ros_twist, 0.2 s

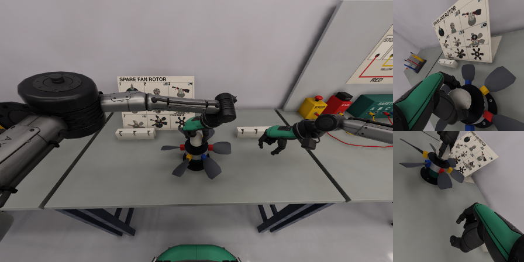R 468 -299 102, -1 0 -100, 70 71 -1, 20, tips 15 23 124, 16 71 126, 6 44 74, -10 40 66, -21 39 60. L 491 1 143, -1 1 -100, -58 -82 0, 45, tips 15 -14 124, 24 -73 125, 6 -74 125, -10 -42 56, -22 -42 51. Base. Head 0 39. Camera 118 0 536, 73 0 -69, 0 -100 0

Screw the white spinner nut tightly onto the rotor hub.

right_twist: {linear: {x: 0.000, y: 0.000, z: 0.000}, angular: {x: 0.00, y: 0.00, z: 0.00}}
right_gripper: {position: 0.020}
right_thumb: {thumb_x: 0.000, thumb_y: 0.000, thumb_z: 0.000}
right_index: {index_x: 0.000, index_y: 0.000, index_z: 0.000}
right_middle: {middle_x: 0.000, middle_y: 0.000, middle_z: 0.000}
right_ring: {ring_x: 0.000, ring_y: 0.000, ring_z: 0.000}
right_little: {little_x: 0.000, little_y: 0.000, little_z: 0.000}
left_twist: {linear: {x: -0.003, y: -0.001, z: -0.007}, angular: {x: 0.00, y: 0.00, z: 0.00}}
left_gripper: {position: 0.030}
left_thumb: {thumb_x: 0.000, thumb_y: 0.000, thumb_z: 0.000}
left_index: {index_x: 0.000, index_y: 0.000, index_z: 0.000}
left_middle: {middle_x: 0.000, middle_y: 0.000, middle_z: 0.000}
left_ring: {ring_x: 0.000, ring_y: 0.000, ring_z: 0.000}
left_little: {little_x: 0.000, little_y: 0.000, little_z: 0.000}
cmd_vel: {linear: {x: 0.000, y: 0.000}, angular: {z: 0.00}}
head: {pan: 0.00, tilt: 0.00}
